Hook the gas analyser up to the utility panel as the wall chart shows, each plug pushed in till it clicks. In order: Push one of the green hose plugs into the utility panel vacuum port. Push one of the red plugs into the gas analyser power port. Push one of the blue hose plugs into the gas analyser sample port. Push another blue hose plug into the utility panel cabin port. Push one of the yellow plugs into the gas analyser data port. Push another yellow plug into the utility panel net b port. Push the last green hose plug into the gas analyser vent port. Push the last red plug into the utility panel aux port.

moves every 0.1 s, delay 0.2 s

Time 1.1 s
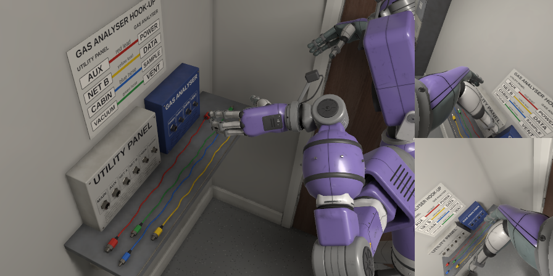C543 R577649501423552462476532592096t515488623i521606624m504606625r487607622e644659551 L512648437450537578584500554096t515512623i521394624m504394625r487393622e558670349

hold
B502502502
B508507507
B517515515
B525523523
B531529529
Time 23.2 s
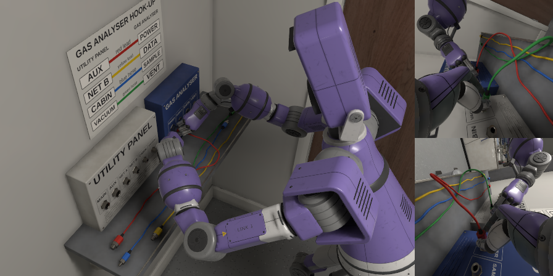C543 R474749530438573528460501408006t518532623i516562625m507545562r490543555e577738528 L459748501443573537444499417002t518464624i516440625m507455563r490457556e495726398

R491501508 L488502503
Rt502532485i507465482 L488502504
L488502504
hold
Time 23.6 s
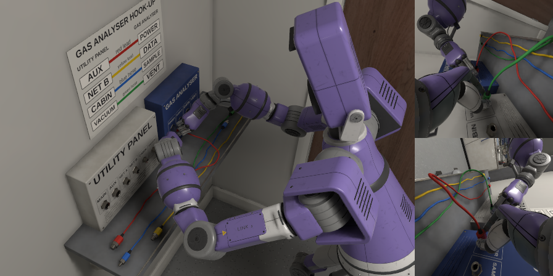C543 R473749530438573528460501408006t518532623i516562625m507545562r490543555e576738528 L457749502443573537444499417002t518464624i516440625m507455563r490457556e495725398

R494501504 L493502503
R497501502 L497501502
R497501501 L498501502
hold
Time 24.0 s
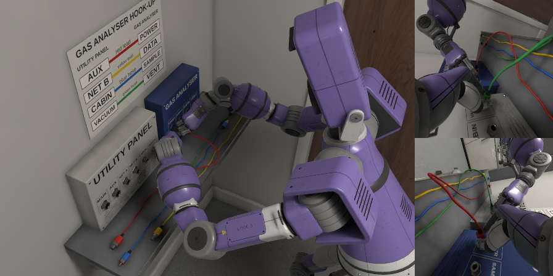C543 R473749530438573529460502409007t519532623i516562625m507545562r490543555e576738528 L457748502442573537445498417002t519465624i516440625m507455563r490457556e495725399

L497501502
hold
Rt501525490i505473488 Lt501474489i505526488
R498500501t500509497i501490497 L498501501t500491497i501509497
R499500501t500499500i500501500 L499500501t500501500i500499500
R500500501t500499500 Lt500501500i500499500
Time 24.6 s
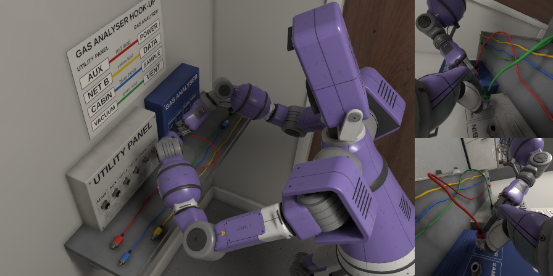C543 R473749530438573529459502409007t518531623i516562625m507545562r490543555e577738528 L458748502442573537445498417002t519465624i516440625m507455563r490457556e495726398

R500499500t500499500i500502500 L500499500t500501500i500499500
R503494499t500498500i500502500 L504494498t500502500i500498500
R507489496t499495500i499505500m500500502r500499502 L509487495t499506500i500495500m500500502r500501501
R514482494t498495501i500505500m500499506r500499505 L516479489t498506500i500495500r500502505
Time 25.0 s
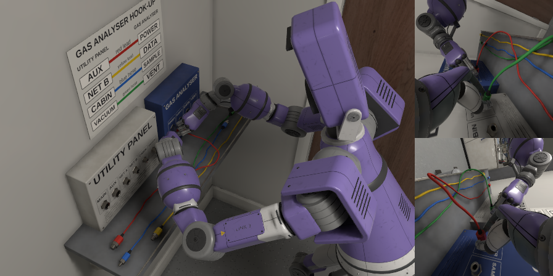C543 R473748530438573529459502409011t518529624i515565626m507545562r490543555e577739528 L458748502442572537445498416006t519468624i515438626m507455563r490457556e495726398

R521478492500501499500t498497501i500503500m500498507r500499506 L523475481t497504500i499498500m500501507r500503507
R530478493500506500500m500499507r500499506 L526478467500498499500m500500506r500502506
R538481495500512500500t499500500m500500506r500499505e526509503 L525485454500494499500r500501505
R538489502500518500500t499500500m500501504r500499504e529512499 L512496446499486500500t499500500m499499503
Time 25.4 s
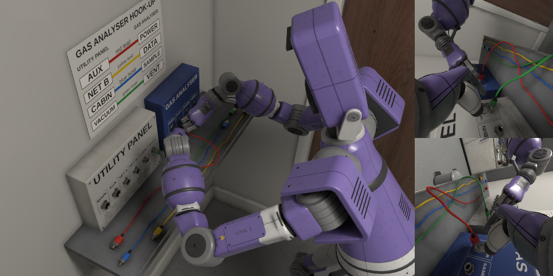C543 R480741527438573530458502409017t516524625i515569626m507543569r490541561e580738530 L465740496442572537445498416014t516473624i515433626m507456568r490459562e494725393

R534497510500523500500e527512496 L497504444499478500500
R526505516500525499500e522512493 L484509448500473499500m500500502
R521508520500526499500m499500501 L478511453500471499500m500500502
R516509522500526500500 L476511457500471500500
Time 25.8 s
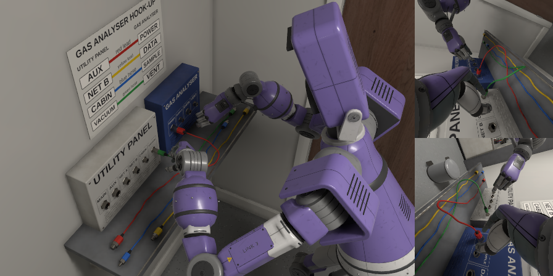C543 R495737530448572546435502424018t516524625i515569626m507543573r490540566e591742530 L468738474435573523466498406014t515473624i515433626m506455571r490460566e498726375

R514511523500526500500 L475511458499470500500
R511511522500525500500 L476510460499471500500m500501501
R510511523500526500500 L475510460499470500500
R510512524500527500500 L475510460500470500500m500501501
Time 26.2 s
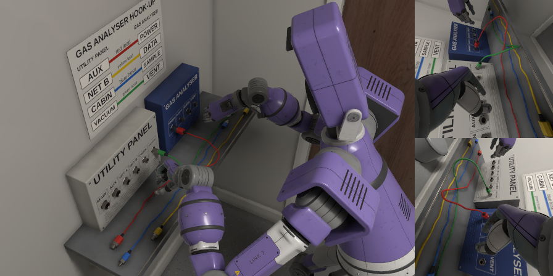C543 R502741539468573560412501452018t515524625i515569626m506543574r490540566e596747526 L458743456432573496505499400014t515473624i515433626m506456573r490460566e503728365

R511512524500526499500 L475510460500470500500m500500501
R511512524501526499500 L474511459499471500500
R511513525501526499500e490507486 L472512456499471500500
R511515525501525500500 L473512457499474500500
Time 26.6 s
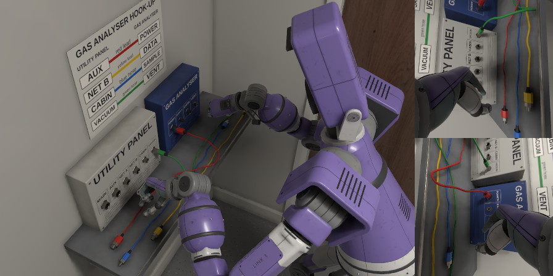C543 R508746550492573567401501487018t515524625i515569626m506543574r490540566e596750521 L448747438440574469545499411013t515473624i515434626m506457574r490460566e506730363

R511518526500525500500 L475514459499476500500
R508522521500521500500 L481518468499481500500e503501498
R505524514500517499500 L486523478500487501500
R502521506501509499500 L493521489500493501500
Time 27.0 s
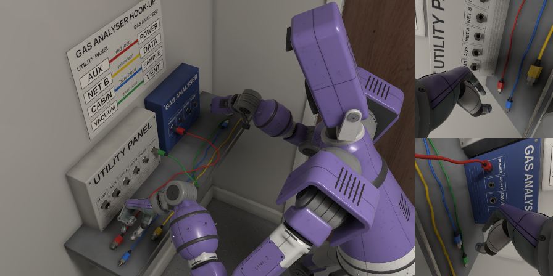C543 R513752560516573566403501522018t515524625i515569626m506543574r490540566e592752516 L438752420455573449574498432013t515473624i515434626m506457574r490460566e508732362

R501515502 L498518497
R500509500500501500500 L500510500
L500505501
hold
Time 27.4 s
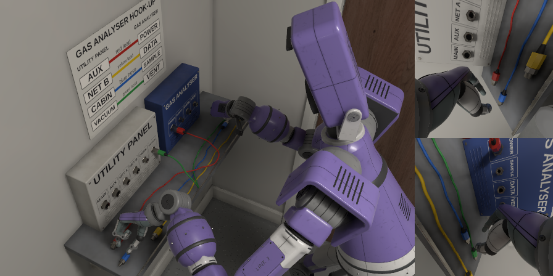C543 R515760562524573564406502533018t515524625i515569626m506543574r490540566e592754513 L436760416459573445579499439013t515473624i515434626m506457574r490460566e509733362

R500500500 L500501500
R500500500
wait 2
R500506499500498500500t500503499i500497499 L500506500
R500513499500497500500t500511498i501490498m500500499r500500499 L500513500
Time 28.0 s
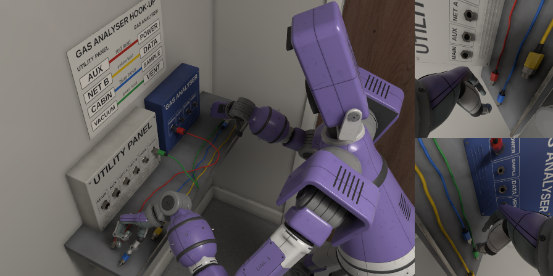C543 R515760562524573564406502534018t515524625i515569626m506543574r490540566e592754512 L436760416459573445579499439013t515473624i515434626m506457574r490460566e510734362

R501518499500497500500t500503500i500497500m501500500r500500501 L501518500
R500519499500498500500t501510498i501491498m500500498r500500499 L500518500500501500500
R500517499t499496501i499503501m500500501r500500501 L500516500
R500515499 L500514500
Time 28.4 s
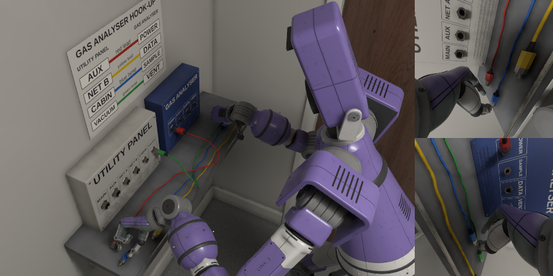C543 R515765562522573564405502531008t515531623i516563624m506543574r490540565e594755512 L436765416459573445579499439013t515473624i515434626m506457574r490460566e511735362

R500510500t499494501 L500511500
R500508500 L500508500
hold
Ri500501500
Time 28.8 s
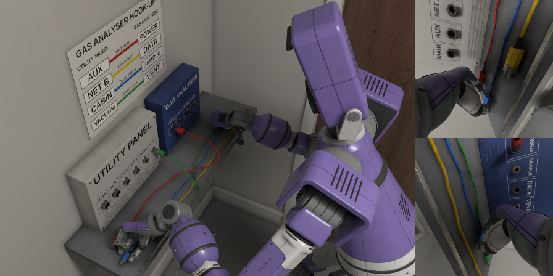C543 R514771562522573565405502530012t515527624i515566625m506543574r490540566e596755510 L436771416459573446579499438013t515473624i515434626m506457574r490460566e512737363

Ri500502500
hold
Rt500502500i500498500 Lt500498500i501503500
R500503500t500504500i500496500 Lt500496500i501506500
R500504500t500504500 Lt500496500
R501504500t500504500i500495500 Lt500496500i500506500
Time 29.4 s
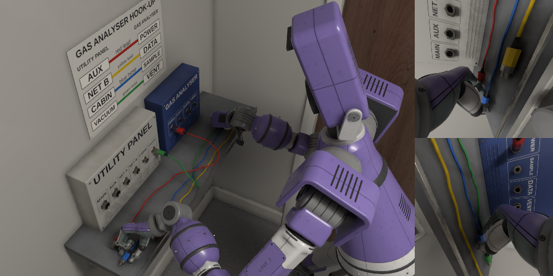C543 R514771562522573565405501530012t515527624i515566625m506543575r490540566e597756510 L436772416459573446579499438013t515473624i515434626m506457574r490460566e513737363

Rt500504500i501495500 Lt500496500i500506500
Ri501494500 Lt500501500i500502500
Rt500504500i501493499 Lt500494498i501507497m500500499
Rt500499500i501491499 Lt501487496i502513495m500500497r500500497
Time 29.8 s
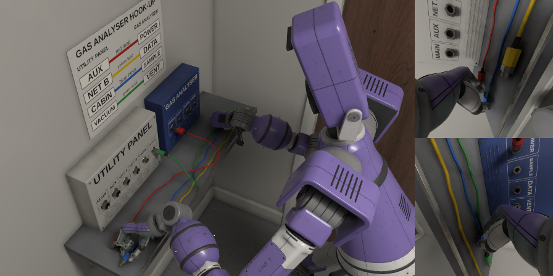C543 R514771562521573565405501530006t515532624i515564626m506543574r490540566e597756510 L436772416459573446579499438006t515469624i515440626m506456574r490460566e513737363

Rt500503499i501492498 Lt502482494i503516493
R502504501499500499500t501511497i502485495m500500497r500500497 Li503515494m500500497r500500497
R502503500t502518494i504479492 L500498500m500500497r500500497
R502496500t502518494i504479492m500500497r500500497 L500490501t502483495m500500497
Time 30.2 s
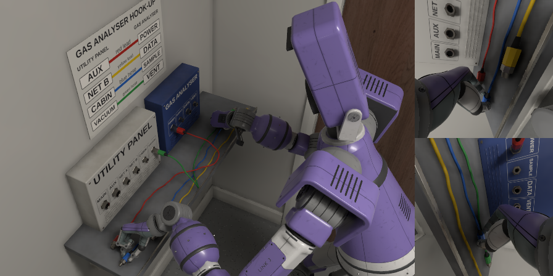C543 R514771562521573565405501530005t515533624i515562627m506543574r490540566e597756510 L436772416459573446579499438004t515469624i516442625m506456572r490460563e513737363

R501488499499498499500m500500497r500500497 L501481504500501500500m500500497r500500497
R497478496500490499500m500500497 L505473514500509500500
R494474491500481500500m500500497r500500497 L511471526499518500500m500500497r500499497
R491476488500475500500m500500497r500501497 L516477535499526500500
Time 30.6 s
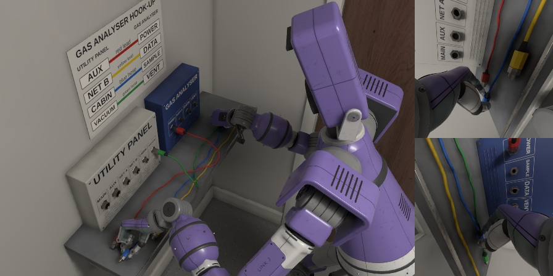C543 R514768561520573565404502528003t515534624i517560626m506544570r490540562e597755511 L436767417458573446578499437004t515468624i517442625m506456568r490460560e512736363

R490481486500473500500 L518484541500530500500m500500497r500499498
R488486485500472500500m500500497r500501497 L518489541500531499500
R488489485499472500500 L517490539501531499500t504483495m500499498r500499499e491486494
R488489486499472500500m500500497r500501498 L516490537501532500500
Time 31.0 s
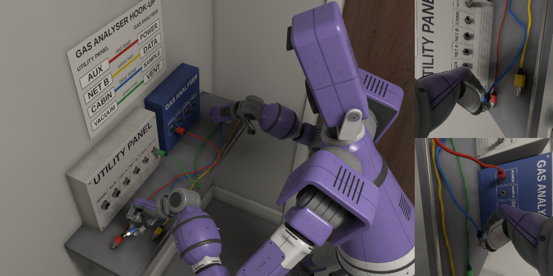C543 R510759556497573569400502494003t514534624i517560626m506544567r490541559e601752518 L442758432441573464550498414004t514468624i517442625m506456565r490459557e510732360

R489490487499472500500 L515491535500531500500
R489490487500472500500 L514490536500531499500
R489490488499472500500m500501499r500501499 L514490537501531499500
R487490488499472500500 L514490539501531499500
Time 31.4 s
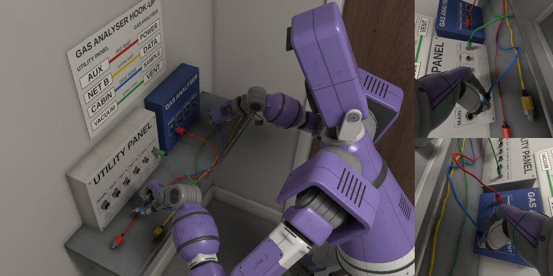C543 R505755551474573563408502460003t514534624i517559626m506544564r490542556e606746528 L447754446432573489514498401004t515468624i517442625m506455563r490458556e506727359

R486491488499472500500 L513491540501531500500
R483491488499472500500 L512492544500530500500
R480491488499473500500 L509494546500527499500
R478493489499477500500 L506497544500519499500
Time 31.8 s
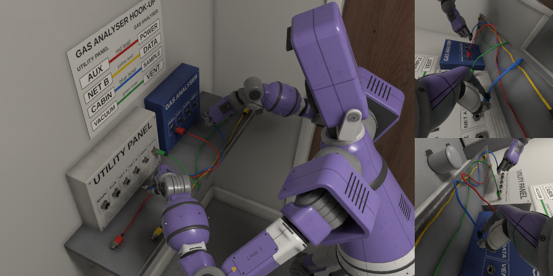C543 R498751544450573547434502425003t514534624i517559626m506545563r490543555e606738537 L454750465435573522466498406004t515468624i517442625m506455563r490458556e500722363

R477495490500483501500 L504499537501510500500
R480497492500490501500 L503500528501504500500
R486498495 L501500518
R492500497 L501500510500500500500
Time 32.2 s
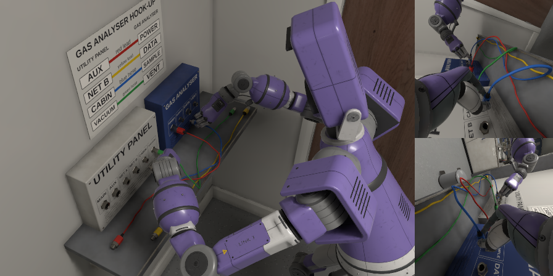C543 R488748540438573530458502409003t514534624i517559626m506545563r490543555e596733540 L457749483442573536446498416004t515468624i517442625m506455563r490458556e494721377

R496500499 L500500504t504483494m500500499r500499499
hold
L500500500
hold
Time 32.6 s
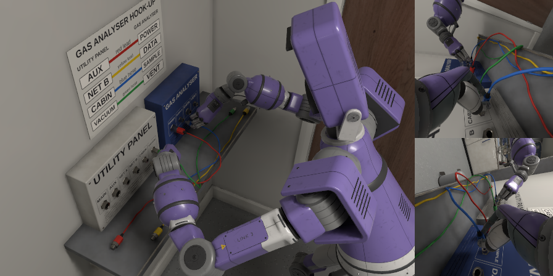C543 R485748539438573529459502409003t514534624i517559626m506545563r490543555e592733539 L457749486442573536445498416004t515468624i517442625m506455563r490458556e493722382

hold
hold
R497500501500503500500 L497500504
R493499503500506500500 L495500507
R492499503 L494500507
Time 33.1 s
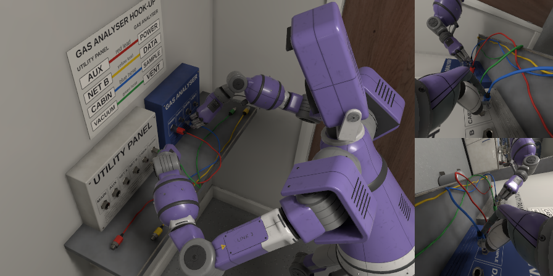C543 R485748538438573529459502409003t514534624i517559626m506545563r490543555e591733539 L457749487442573536445498416004t516468624i517442625m507455563r490457555e493722382

R494500503 L494500504
R496500502 L495499502
R497500502500499501500 L497499502
hold
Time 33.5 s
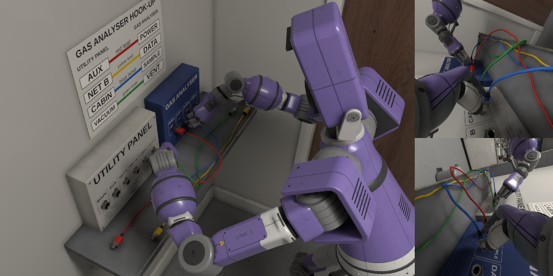C543 R483748540440573532454502411003t514534624i517559626m506545563r490543555e589733539 L454749489442573536445498416004t516468624i517442625m507455563r490457555e493721385

L498501501
R498501501
hold
Rt502519493 Lt503482494
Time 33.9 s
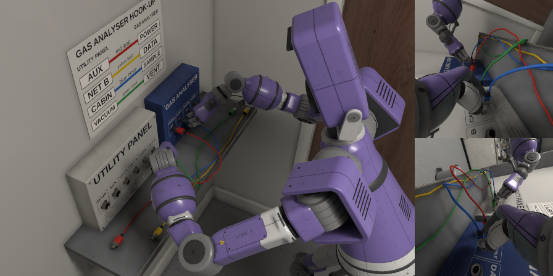C543 R483748540439573532455501411003t515534624i517559626m506545563r490543555e589733538 L454748489442573536445498416004t517468624i517442625m507455563r490457555e493721385

R497500502501499500500t503529488i504471486r500500501 L497500501t504472488i504526488m500500501r500500501
R496500503t504535483i505465481 L496500502t504466483i505532483
R495500504500498500500t504535483 L494501502i506532483
R494501505500497500500i506464481 L492501502
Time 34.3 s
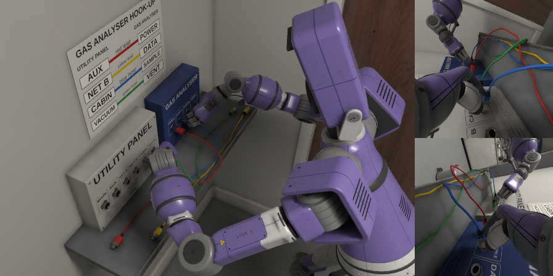C543 R482748540439572532456502410003t515534624i517559626m506545563r490543556e589733539 L454748489442573536445498416004t518467624i516442625m507455563r490457556e493721385

R493501506i506464480r500500499 L491501502t503467484m500500499
R493501506500498500500 L491501502
R493501505 L491501501
Lt501468485i507533482
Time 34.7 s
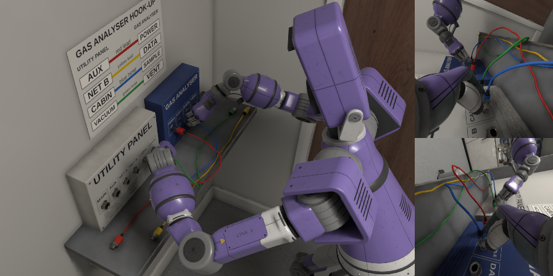C543 R482748541438573530458502409002t515535624i517559626m506545563r490543556e587732539 L453748490443573537445498417002t519466623i516441625m507455563r490457556e492721387

hold
hold
R492502505 L490503500
R491503505 L487504500
